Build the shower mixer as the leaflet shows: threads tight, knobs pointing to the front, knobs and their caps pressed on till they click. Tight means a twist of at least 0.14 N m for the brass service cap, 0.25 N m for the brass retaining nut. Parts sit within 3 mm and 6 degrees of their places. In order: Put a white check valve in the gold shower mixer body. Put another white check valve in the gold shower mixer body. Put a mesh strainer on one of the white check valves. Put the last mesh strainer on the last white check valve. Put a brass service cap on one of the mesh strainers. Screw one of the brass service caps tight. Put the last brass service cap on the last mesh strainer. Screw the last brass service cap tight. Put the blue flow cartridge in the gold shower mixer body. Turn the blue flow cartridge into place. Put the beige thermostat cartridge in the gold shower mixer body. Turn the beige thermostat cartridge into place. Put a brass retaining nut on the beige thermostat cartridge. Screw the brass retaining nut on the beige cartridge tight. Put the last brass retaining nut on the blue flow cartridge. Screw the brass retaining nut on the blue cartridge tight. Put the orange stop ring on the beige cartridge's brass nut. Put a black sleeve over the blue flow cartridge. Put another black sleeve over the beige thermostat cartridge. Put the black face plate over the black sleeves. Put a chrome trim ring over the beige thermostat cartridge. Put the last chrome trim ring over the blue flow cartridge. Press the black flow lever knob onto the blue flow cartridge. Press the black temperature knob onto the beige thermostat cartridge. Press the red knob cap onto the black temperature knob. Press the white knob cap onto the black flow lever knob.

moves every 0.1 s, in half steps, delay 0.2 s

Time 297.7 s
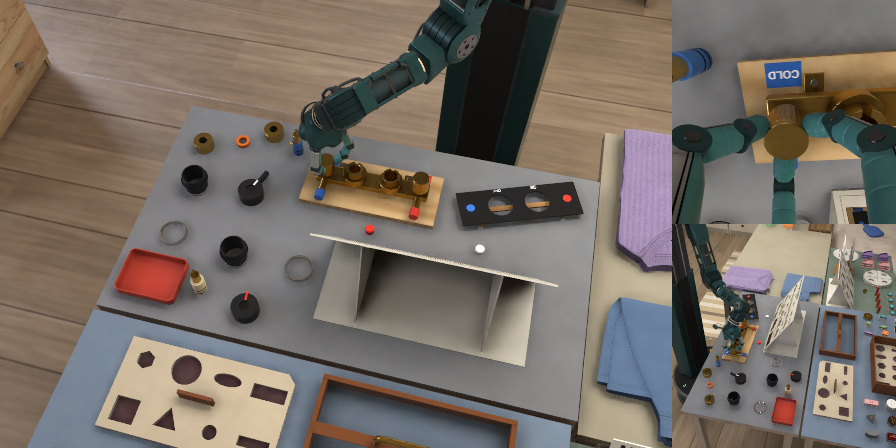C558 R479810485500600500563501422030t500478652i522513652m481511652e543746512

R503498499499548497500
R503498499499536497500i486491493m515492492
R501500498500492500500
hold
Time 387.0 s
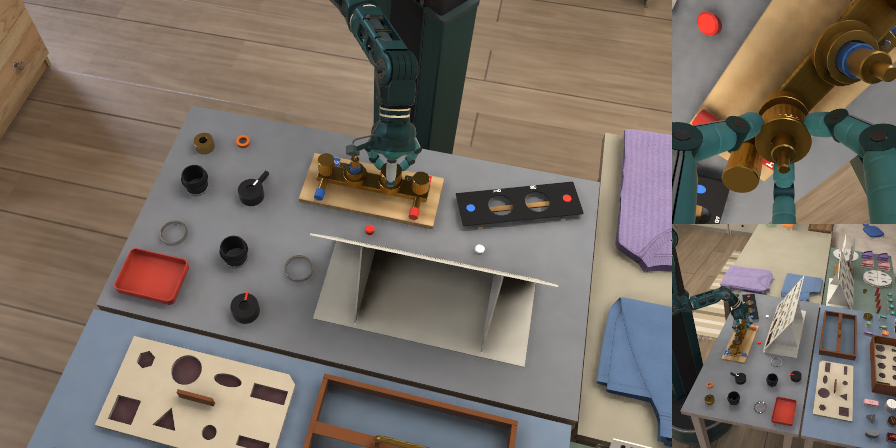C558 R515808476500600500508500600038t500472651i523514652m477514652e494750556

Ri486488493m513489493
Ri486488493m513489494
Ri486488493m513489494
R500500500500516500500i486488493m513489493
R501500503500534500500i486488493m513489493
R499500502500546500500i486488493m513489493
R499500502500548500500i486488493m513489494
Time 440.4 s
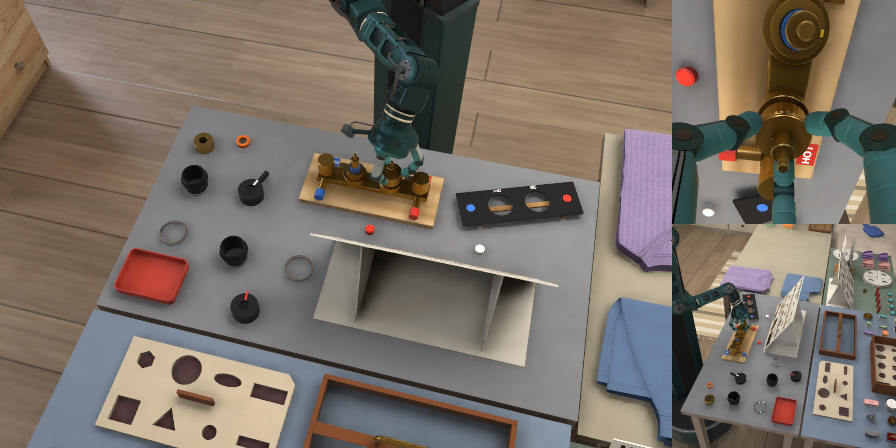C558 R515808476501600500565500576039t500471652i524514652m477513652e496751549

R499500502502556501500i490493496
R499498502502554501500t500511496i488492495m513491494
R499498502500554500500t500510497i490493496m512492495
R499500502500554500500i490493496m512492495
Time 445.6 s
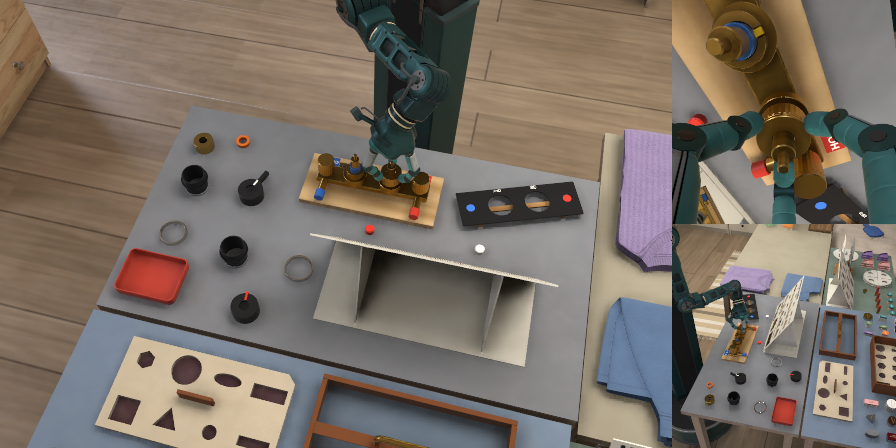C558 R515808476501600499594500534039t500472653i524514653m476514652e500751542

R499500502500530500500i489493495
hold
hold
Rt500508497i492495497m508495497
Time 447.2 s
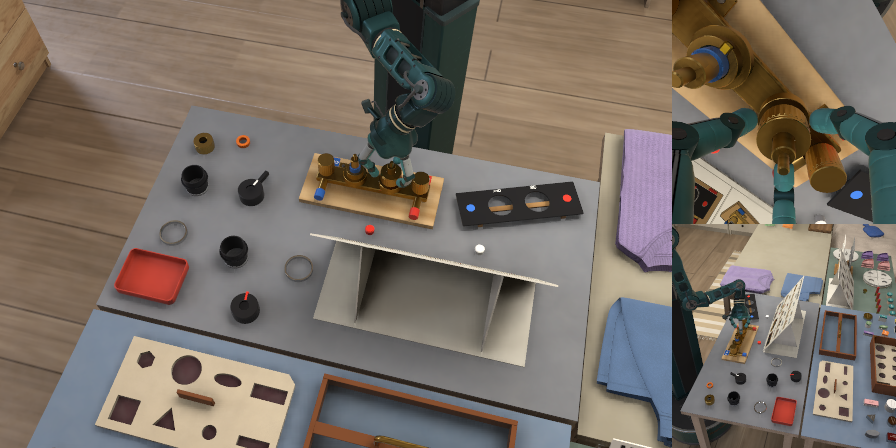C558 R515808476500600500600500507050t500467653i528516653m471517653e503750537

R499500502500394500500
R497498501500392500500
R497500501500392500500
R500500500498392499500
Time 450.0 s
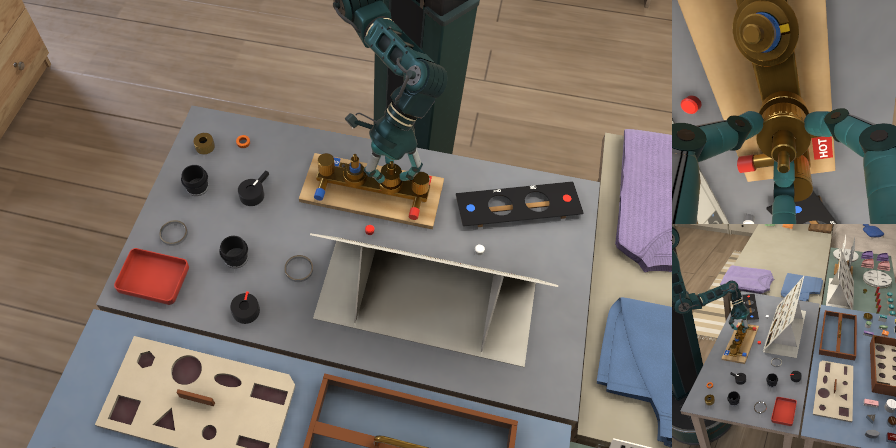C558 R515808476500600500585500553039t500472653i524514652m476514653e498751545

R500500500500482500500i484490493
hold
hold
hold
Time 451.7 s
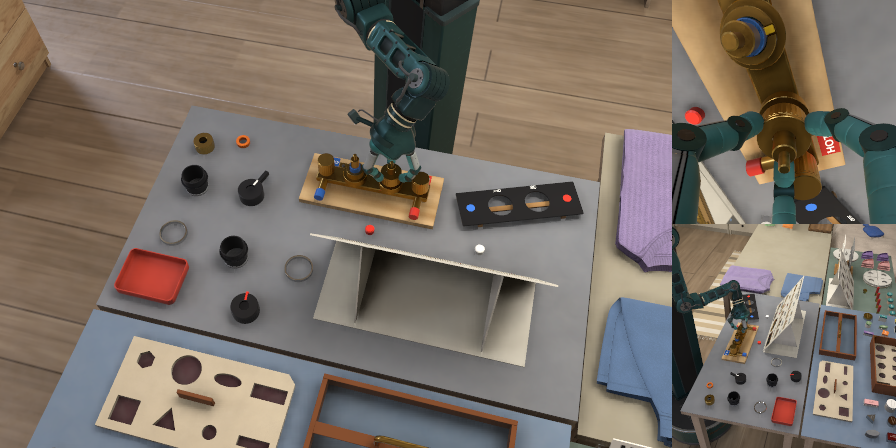C558 R515808476500600499589500545039t500472653i524514652m476514652e500751543

Ri478487489m522487488
hold
Rm522486488
hold
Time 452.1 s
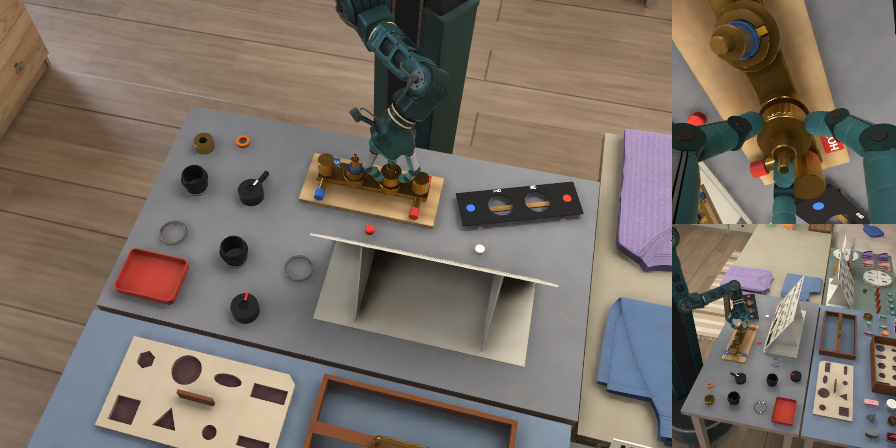C558 R515808476500600499592500540039t500472653i524514652m476514652e500751542

hold
R500498500500506500500
R500498500500508500500
R500500500500510500500
R502500501500510500500
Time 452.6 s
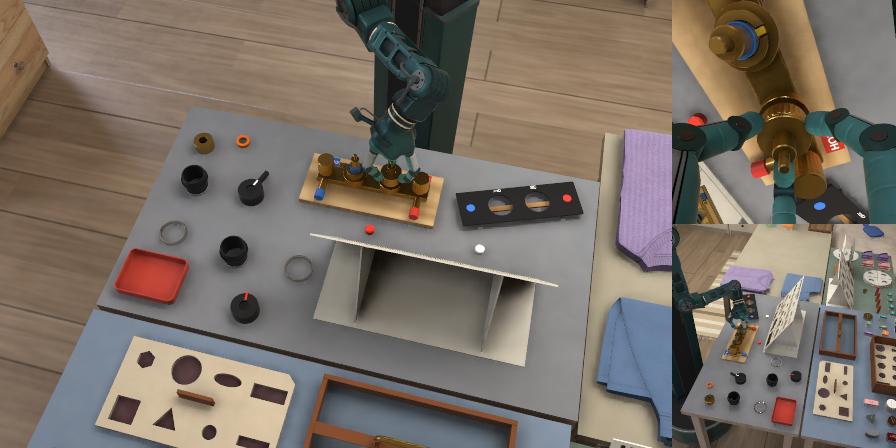C558 R515808476500600499592500538039t500472653i524514652m476514652e500751542

hold
Rt500517493i482488491m519489491
Rt500519492i480487490m521487490
Rt500514494i485490493m515490493
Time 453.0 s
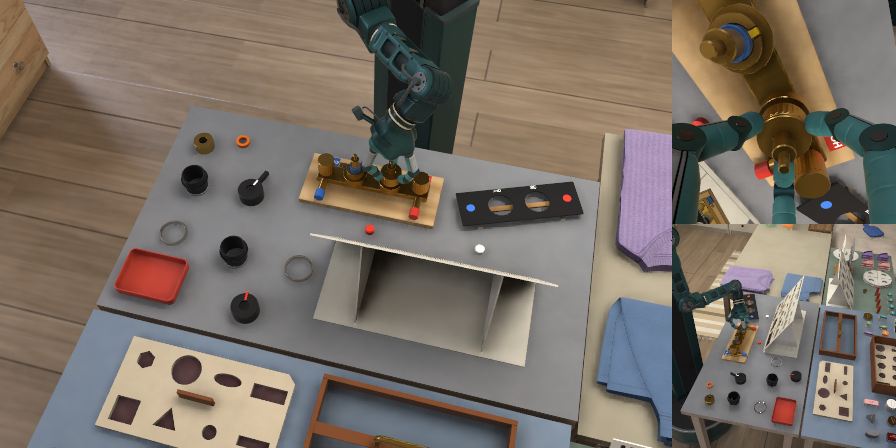C558 R515808476500600499594500534039t500472653i524514652m476514652e501751541

Rt500516494i483489492m517489492
Rt500518493i481488491m520488491
R500498500500502500500t500520492i478487489m522487489
R499498502500504500500
R500498500500508500500i479487489
R500500500500510500500i479487489m522487489
R500500500500510500500t500514495i485490494m515490493
Rt500514494i484490493m516490492
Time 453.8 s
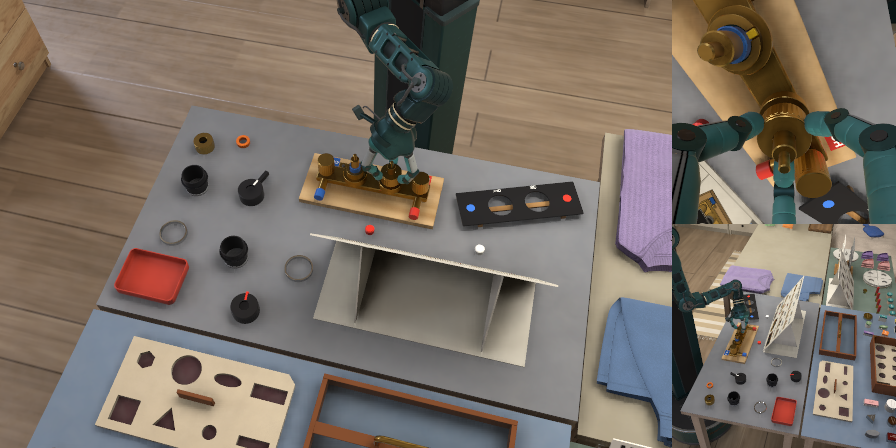C558 R515808476500600499595500531038t500473653i524514652m476514652e501751540

Rt500516493i482488491m519488491
Rt500518493i479487490m521487490
Rt500519492i478486489m522487489
Ri478487489
Rt500513495i485490493m515490493
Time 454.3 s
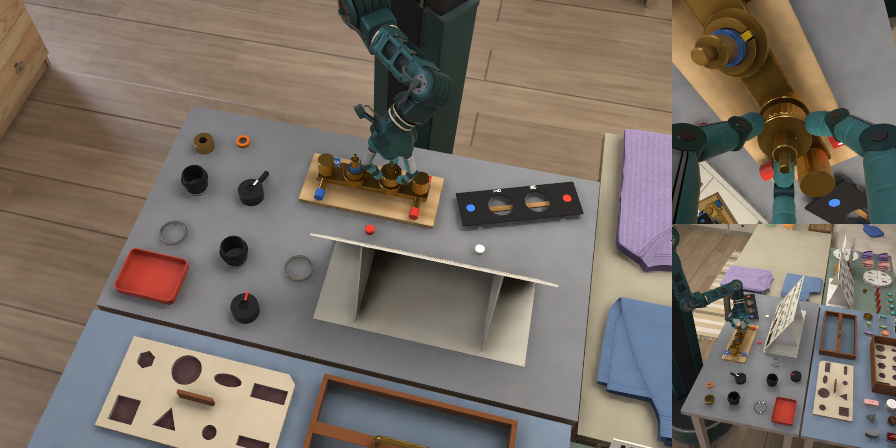C558 R515808476500600499596500527038t500473652i524514652m476514652e501750540

Ri485490493
R502498501500504500500i485490493
R501498503500508500500i485490493
R500500500500510500500t500514494i484490492m517490492
R500500500500510500500t500516493i482489491m519489491
Rt500518493i479487490m521488490
Rt500518492i478487489m522487489
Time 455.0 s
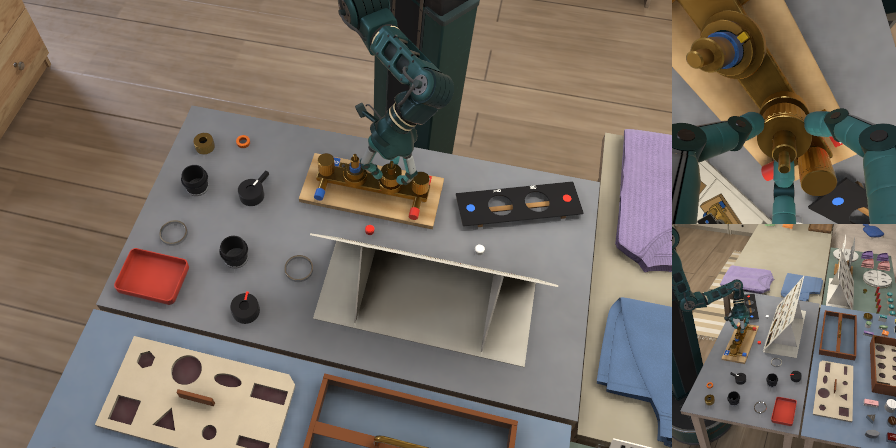C558 R515808476500600500597500523038t500473652i524514652m476514652e502750539

hold
hold
R502498501500506500500
R502500501500508500500
R502500501500510500500
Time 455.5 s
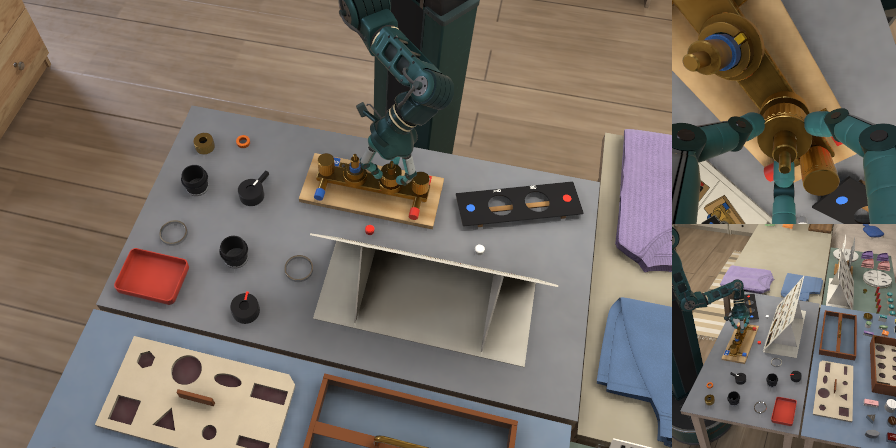C558 R515808476500600499598500520038t500473652i524514652m476514652e502750539

R502498501500510500500
R502500501500508500500
hold
hold
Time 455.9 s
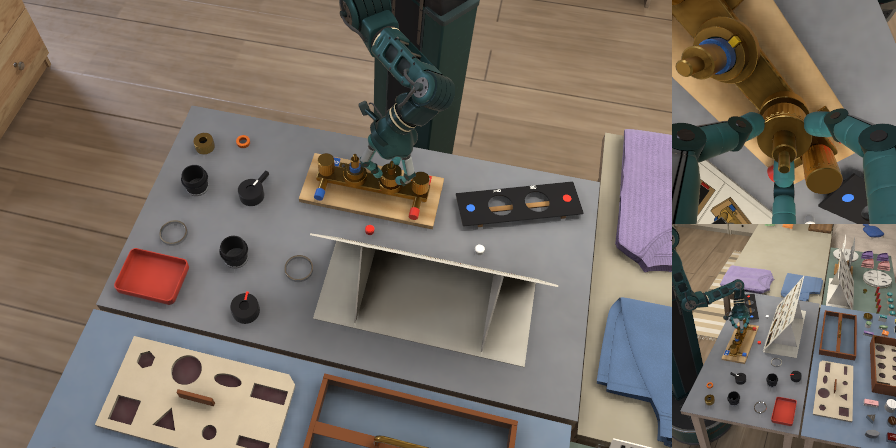C558 R515808476500600499599500514038t500473652i524514652m477514652e502750538

R500498500500504500500
R500498500500508500500
hold
hold
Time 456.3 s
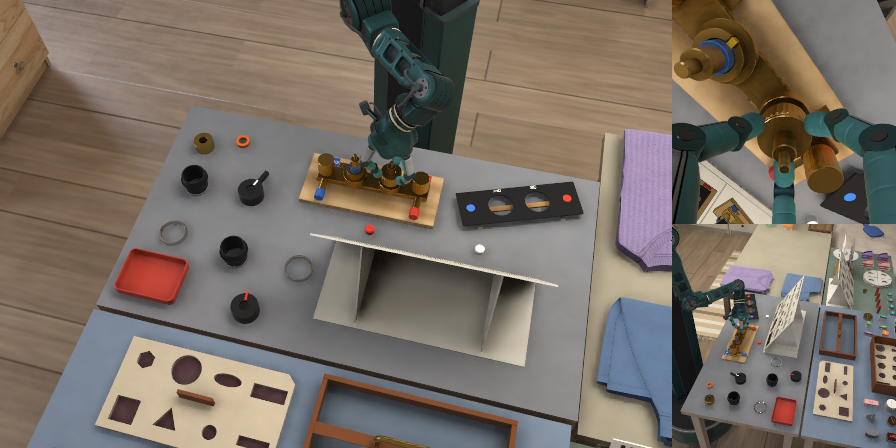C558 R515808476500600499599500512038t500473652i524514652m477514652e502750537

hold
R502500501
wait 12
Rt500516494i482489491m519489491
Rt500507498i492495497m508495497
Rt500499500i500500501m499500500
Rt500499500i501501500
Rt500499500i501501500m499501500
R500500500500502500500t500499499i502501499m498501499
Rt500497500i503502500m497502500
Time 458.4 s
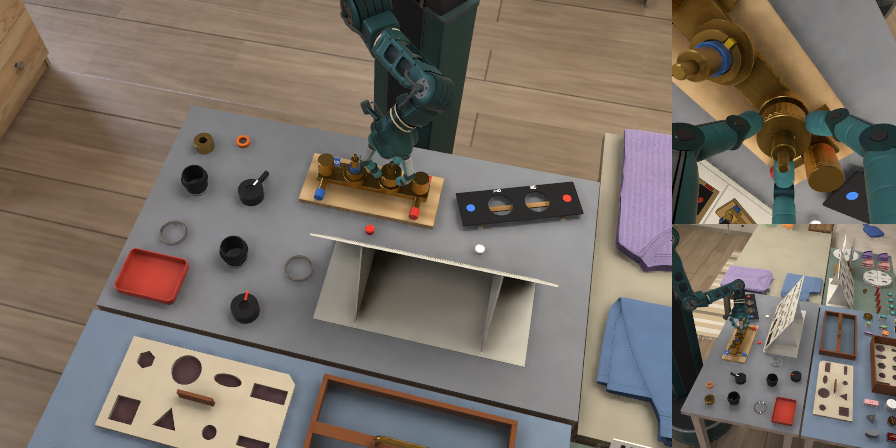C558 R515808476500600499599500510042t500471653i525515653m475514652e503750537

Rt500497499
hold
Rt500499500
hold
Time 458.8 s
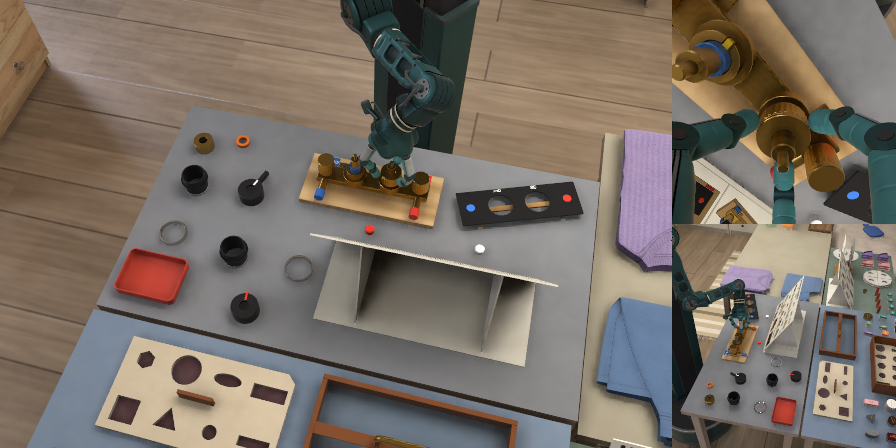C558 R515808476500600499600500509048t500467652i528516652m472516652e503750537

R500502500500490500500
R500504500500478500500
R500506500502470501500
R500506500502470501500
R499504502500480500500
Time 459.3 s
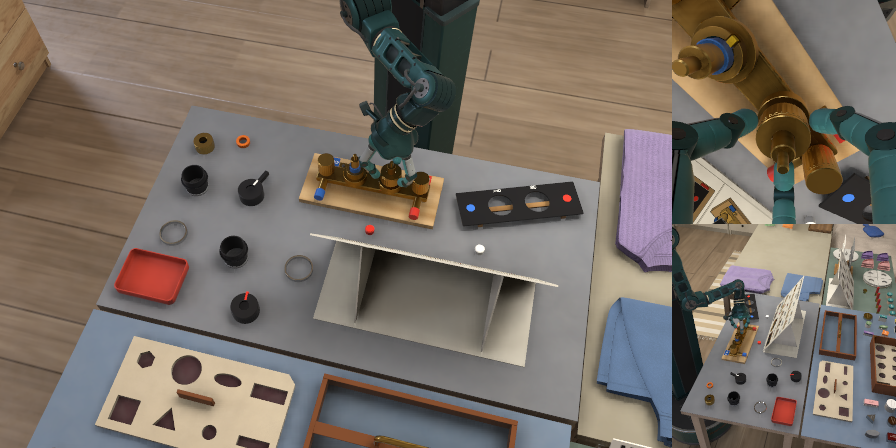C558 R515808476500600499599500517049t500467652i528516653m472516652e502750538

hold
R500500500500498500500
Rt500502500i498499500m501499500
Rt500505500i496497500m504498500
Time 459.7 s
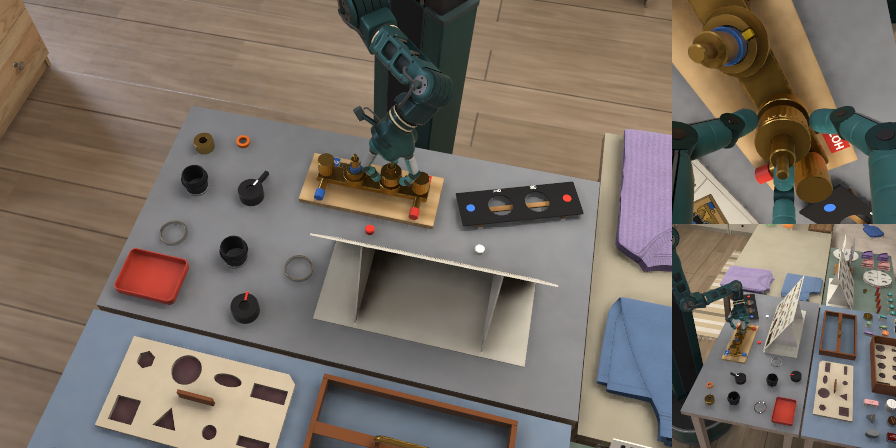C558 R515809476500600500595500531049t500467652i528516653m472516652e501751540

hold
Rt500505500i496497500m504498500
Rt500501500i499500500m501500500
Rt500508497i491495496m509495496
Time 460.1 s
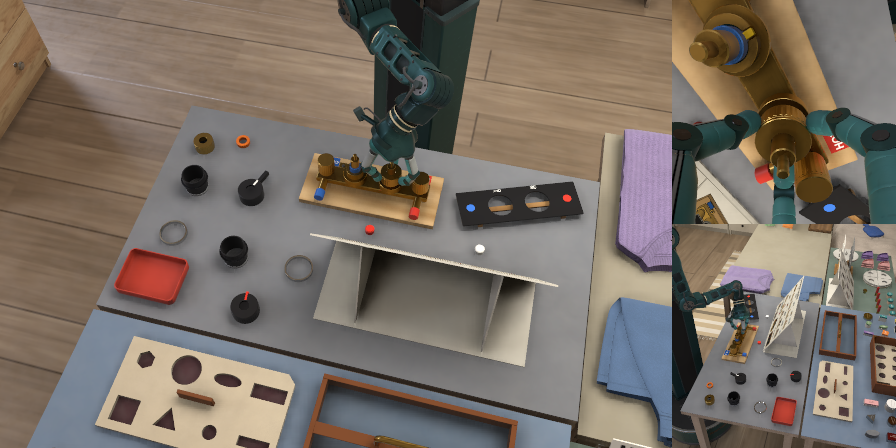C558 R515809476500600500595500531042t500471653i525514653m475515653e501751540

Rt500516494i481489491m519489491
Rt500523490i473484485m527484485
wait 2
R500498500500504500500
R500498500500508500500
R500498500500508500500
R500498500500508500500
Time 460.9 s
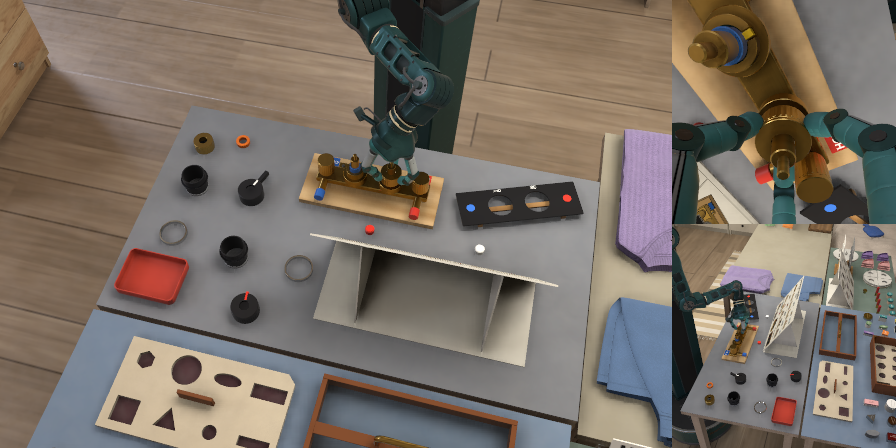C558 R515809476500600500595500530038t500472652i523513652m476514652e501750540

hold
hold
hold
hold
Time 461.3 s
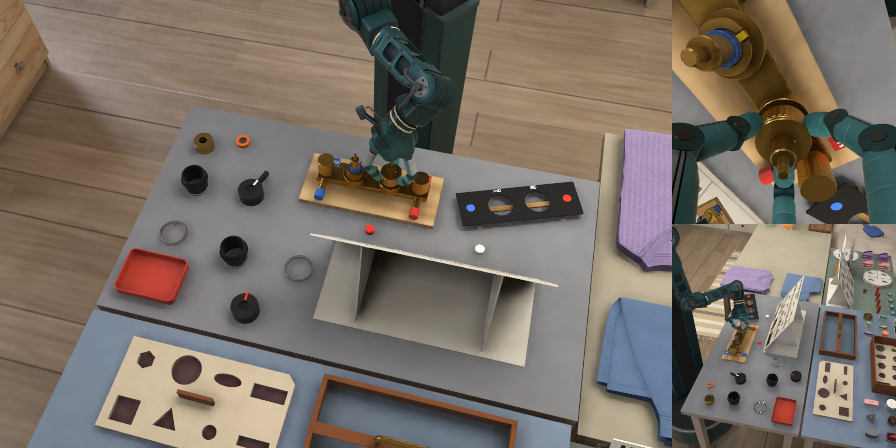C558 R515809476499600500597500525038t500472652i523513652m477513652e502750539

hold
hold
hold
R499498502500508500500
R499498502500514500500
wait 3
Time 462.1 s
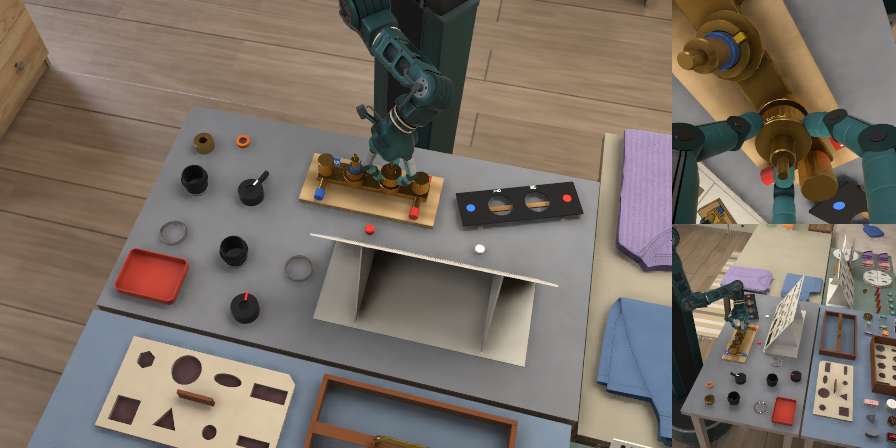C558 R515809476499600500598501522038t500472652i523513652m477514652e502750538

Rt500511496i487492494m513492494
Rt500499500i499500500m501500500
Ri501500500m499500500
Rt500498500i501501500m499500500
Rt500498500i502501500m499501500
Rt500498500i502501500m499501500
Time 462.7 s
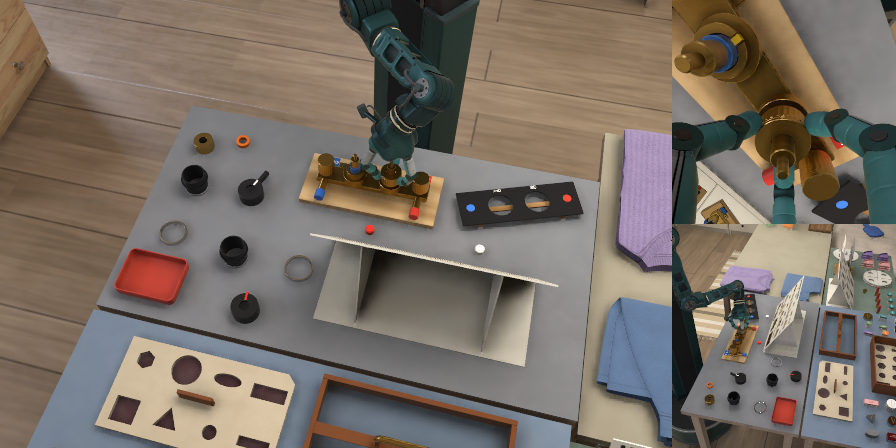C558 R515809476499600500598500520041t500471652i524514652m475515652e502750538

Rt500498500i502501500m498501500
hold
Ri502501500
hold
Rt500499500
hold
Rm499500500
Ri501500500
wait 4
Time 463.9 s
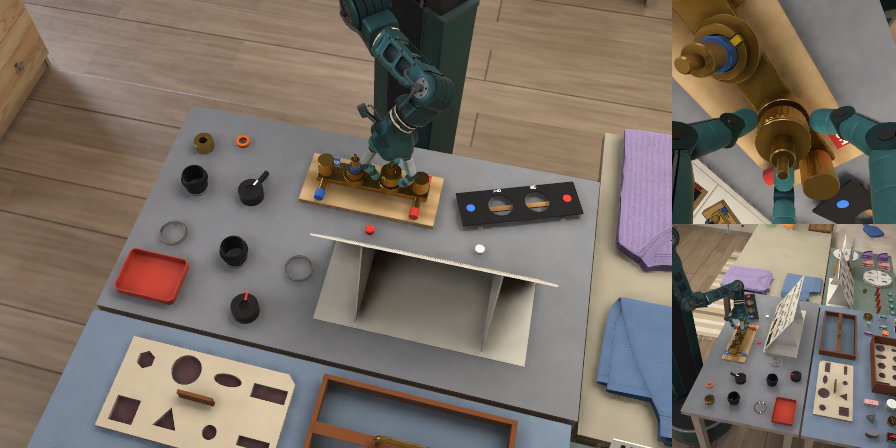C558 R515809476499600500598500520049t500467653i528516652m472516652e502750538

R500502500
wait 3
R498488499500498500500
R498472499500494500500
R501450498500488500500
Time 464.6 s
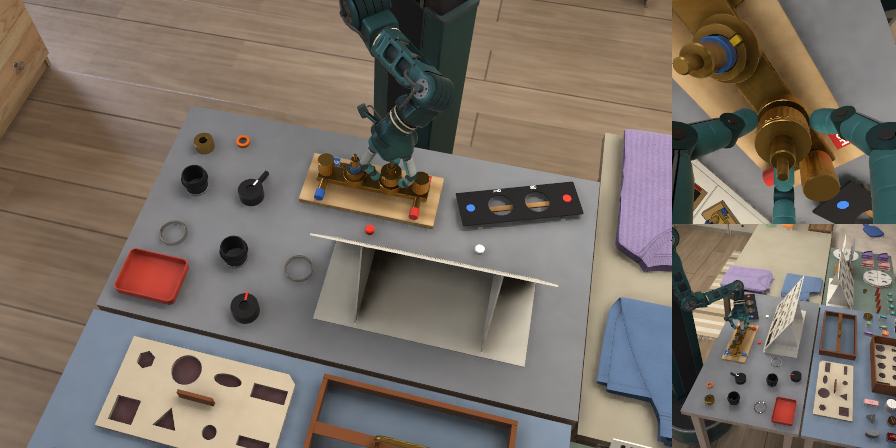C558 R515809476499600500598500520050t500467653i528516652m472516652e502750538

R498436499500484500500
R485434504500486500500
R466446510500492500500
R445466517500500500500
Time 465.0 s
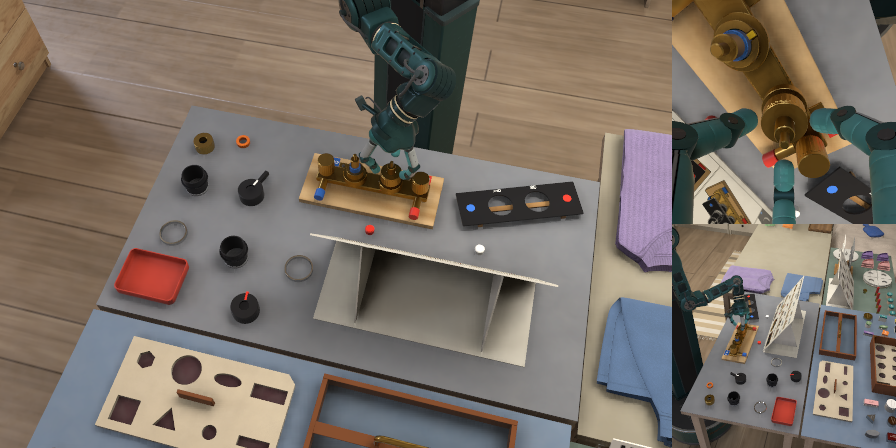C558 R515800476500600500596500527050t500467653i529516652m471516652e502750539

R428486524500506500500
R417496528500510500500
R415496527500510500500
R414496524500510500500
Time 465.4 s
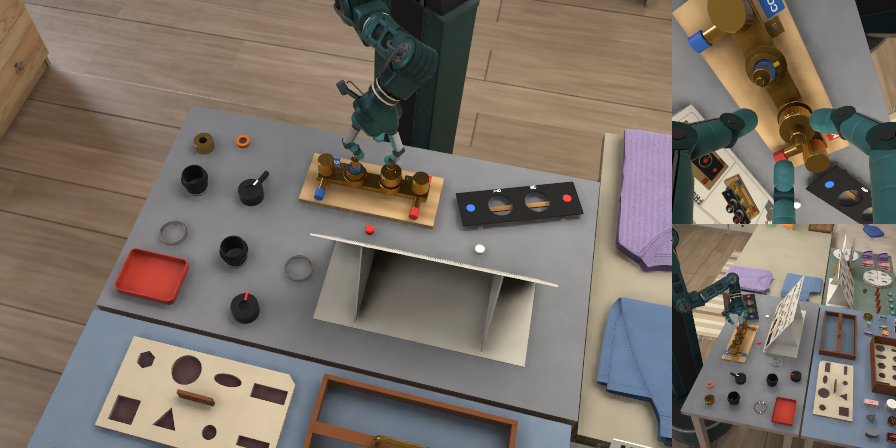C558 R505792479500600500596500528050t500467653i529516652m471516652e499751544

R414498524501512503500
R415506527501512503500
R416514530499512502500t500499500i501501500m499501500
R415518527499512502500
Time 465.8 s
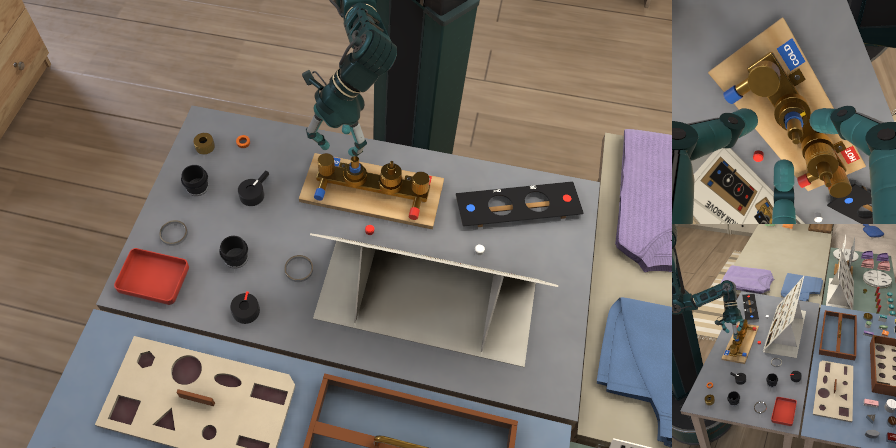C558 R487792484501600500598499521050t500467653i529516652m471516652e497751551

R415518527499512502500t500499500
R415518527501514503500
R417520528501514503500t500499500
R416518525499512502500
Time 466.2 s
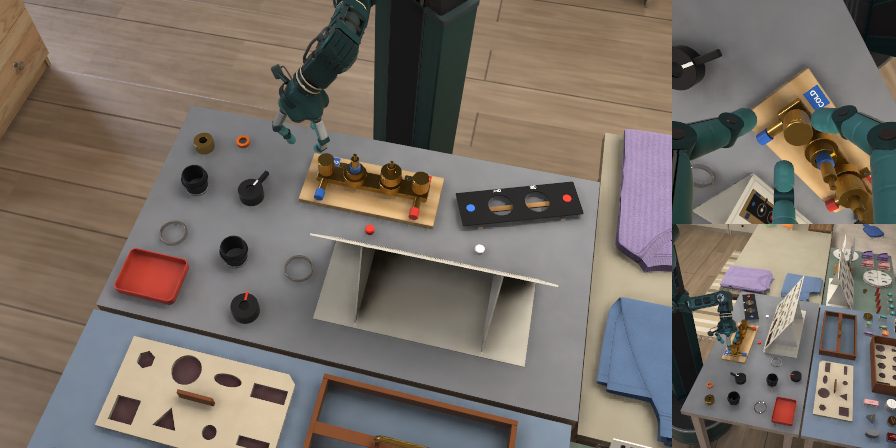C558 R469795490501600500599499512052t500466653i529517653m471517652e499750555

R415518527499512502500t500499500i501501500m499501500
R415518527501512503500
R416518530501512503500t500499500
R417518528499514502500
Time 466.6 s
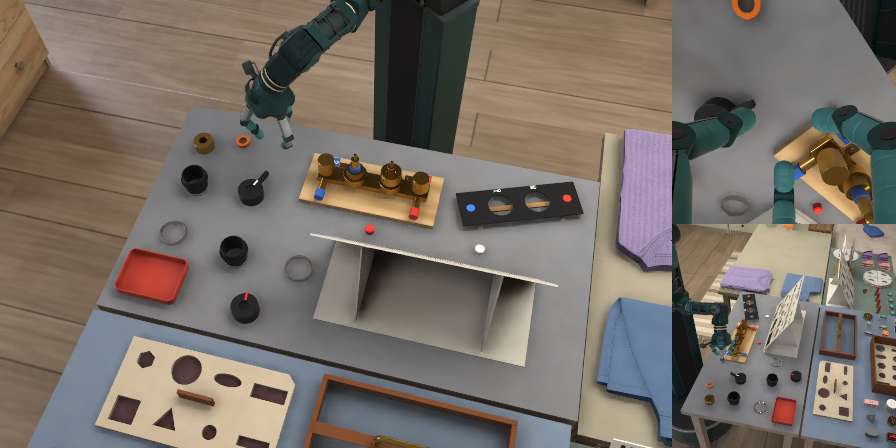C558 R452798496501600500600499503053t500465653i530517653m470517652e501751553

R417518528499514502500t500499500i501501500m499501500
R416518530501512503500
R418518530502512501500t500499500
R420520527502512501500
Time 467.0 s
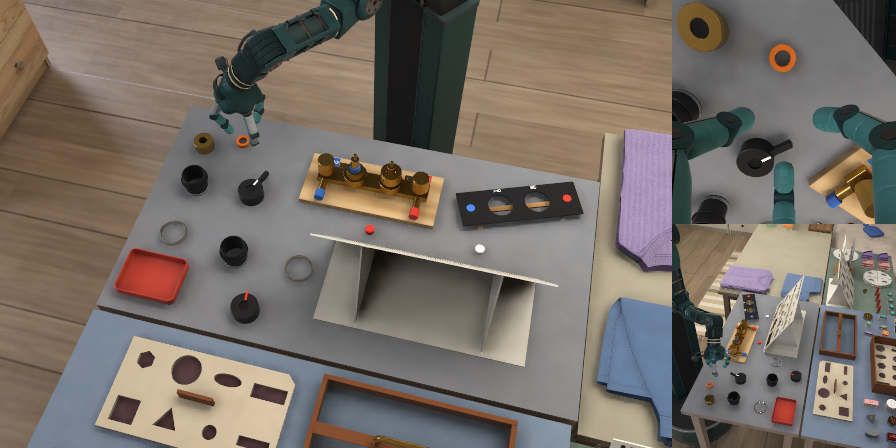C558 R434802502501600499600499494055t500464653i531518653m469518653e498751547

R423524524501512503500
R431534521501510503500
R440542517499508502500
R461538512
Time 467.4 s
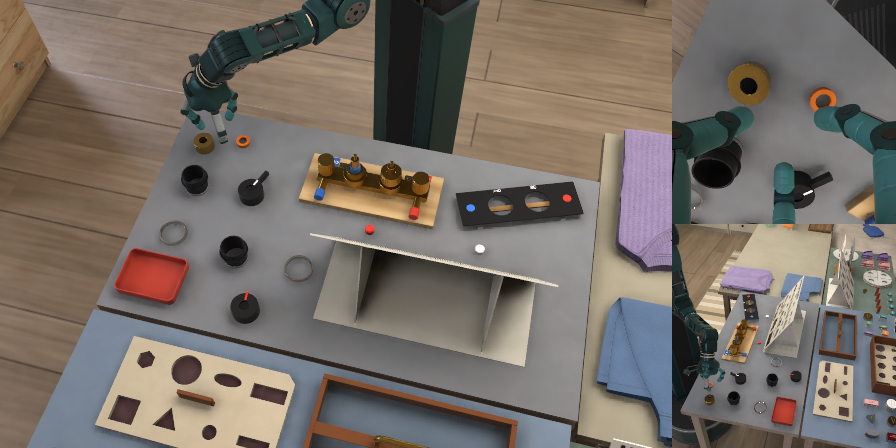C558 R417807508500600500599500485057t500463653i532518653m468518653e490750541

R481528506500502500500
R495514502
hold
R503500499
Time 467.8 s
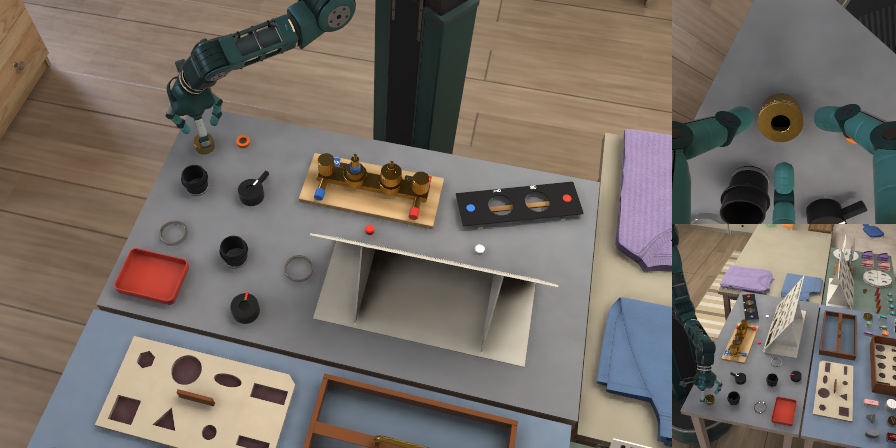C558 R409814510501600500598499482057t500463653i532518653m468518653e483749539

hold
hold
R498504499
R498508499
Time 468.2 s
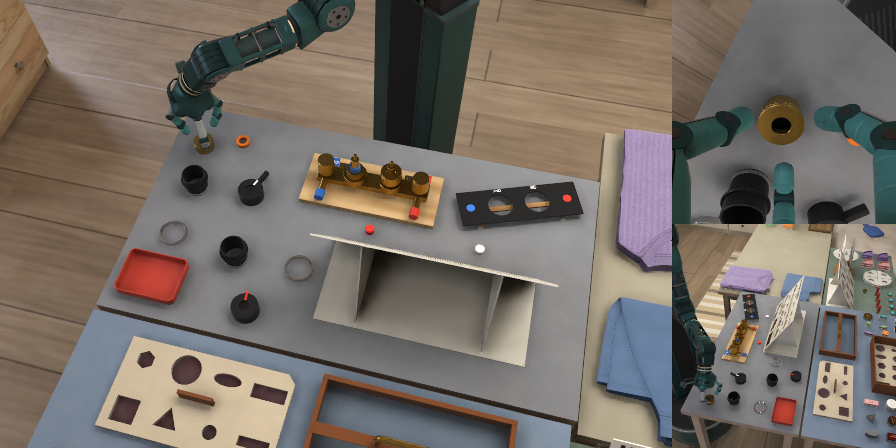C558 R409815510500600500598500481057t500463653i532518653m468518653e483749539

R499510497
R501510498
R500512500
R500512500
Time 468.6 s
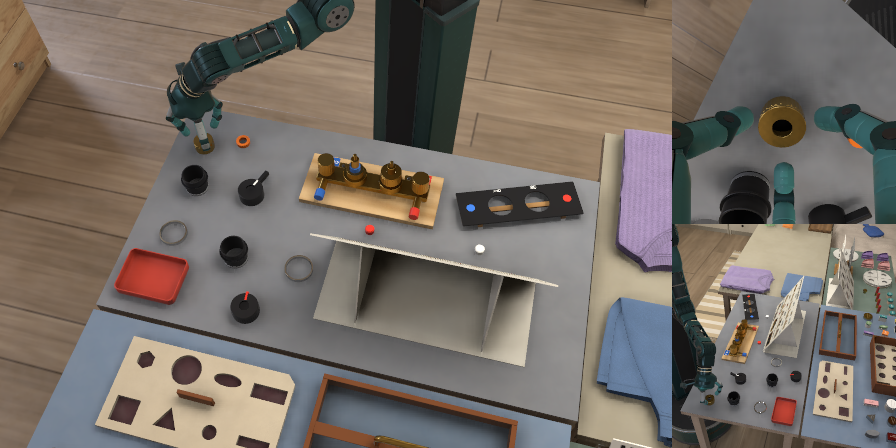C558 R408816510500600500598500481057t500463653i532518653m468518653e483749538

R500512500
R500512500
R500512500
R498510499
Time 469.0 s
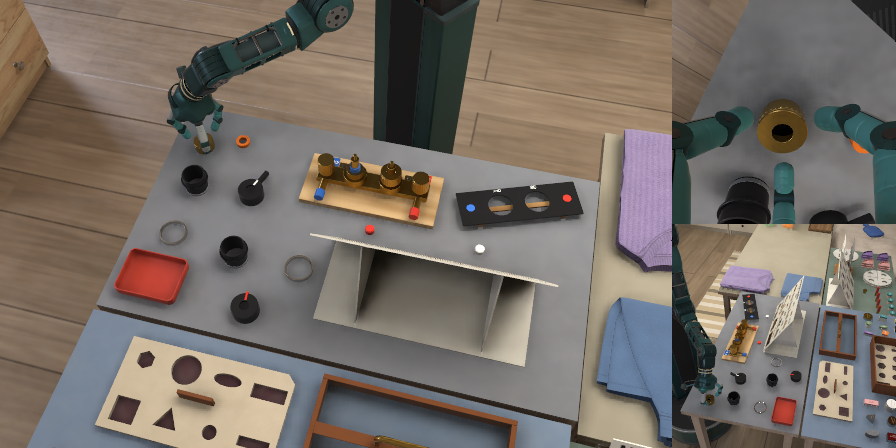C558 R408819510500600500598500481057t500463653i532518653m468518653e482749538

R500512500
R500510500
R500508500
hold
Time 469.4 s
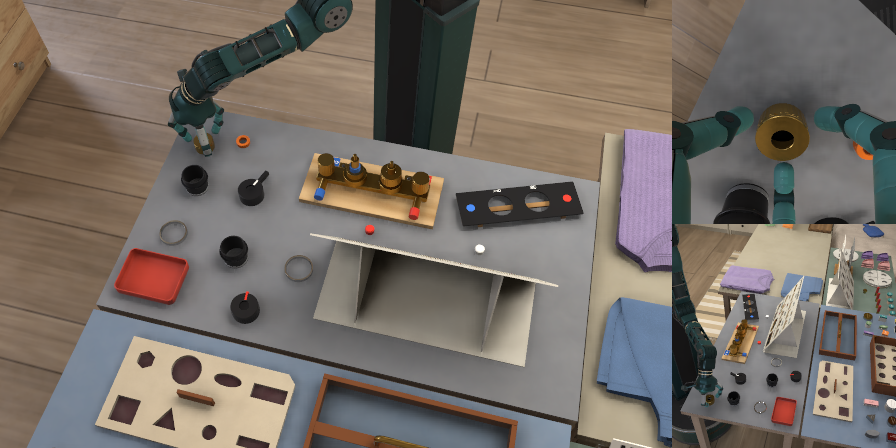C558 R408821510501600500598499481057t500463653i532518653m468518653e482749538

hold
hold
R499500497
Rt500503500i497498500m503498500
R499500497t500505500i495497500m505497500
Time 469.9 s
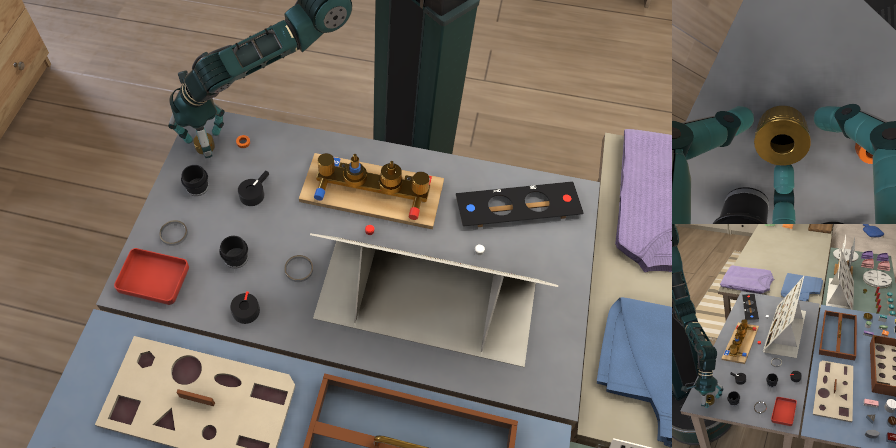C558 R408822510500600500598500481057t500463653i532518653m468518653e482749538

Rt500505500
Rt500505500i495497500m505497500
Rt500505500i495497500m505497500
Rt500505500i495497500
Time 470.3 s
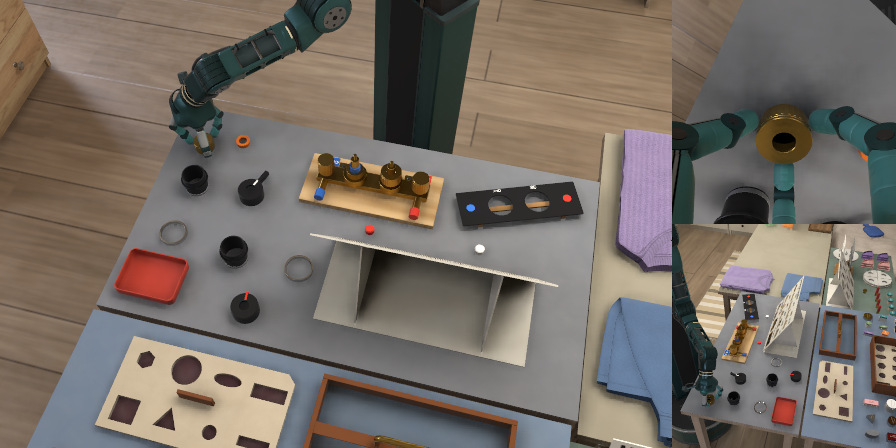C558 R408822509500600500598500481047t500468653i527516653m473516653e481749538

Rt500501500i499500500m502499500
Rt500505498i493496497m506496497
Rt500510496i487492494m513493494
Rt500515494i482490491m517490492
Ri483490492
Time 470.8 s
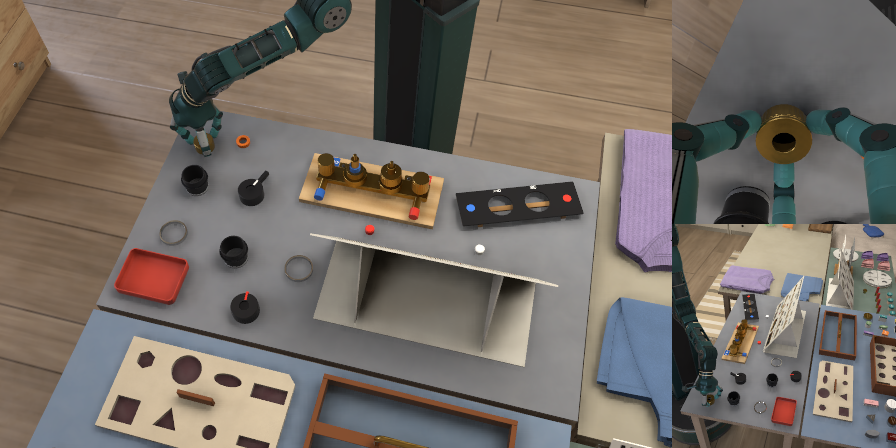C558 R408822509500600500598500481042t500470653i525515653m475514653e481749538

Rt500513495
hold
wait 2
R500488500
R505474498499498502500
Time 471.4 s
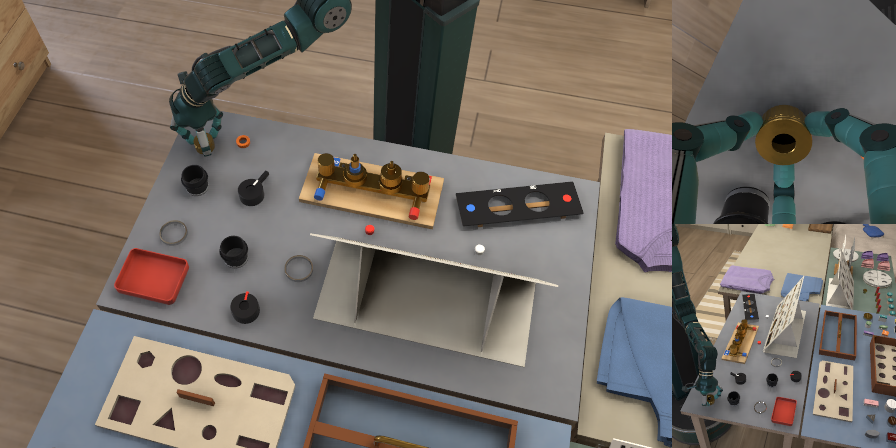C558 R408822510500600500598500481039t500472652i524514652m476514652e481749538

R527464491499488502500
R552460481500478500500
R572458478501470498500
R581456476500466500500
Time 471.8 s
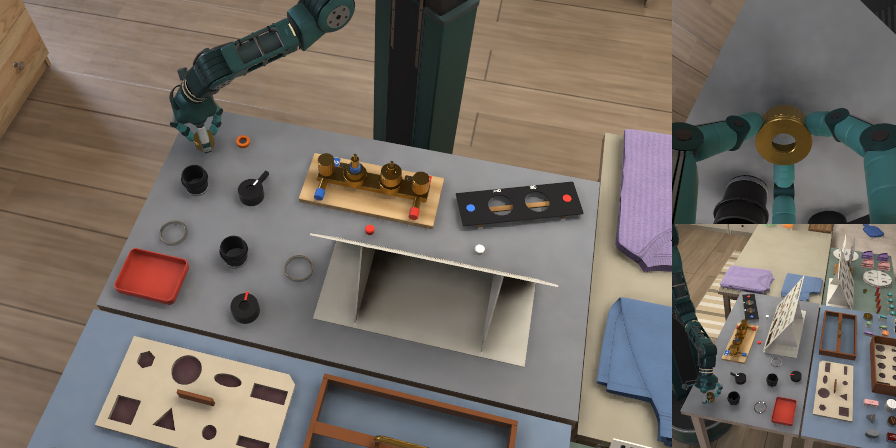C558 R410818509500600500599500485039t500472652i524514652m476514652e484749539

R584456475500464500500
R582458474501462498500
R580460473501462498500
R580464473499464497500
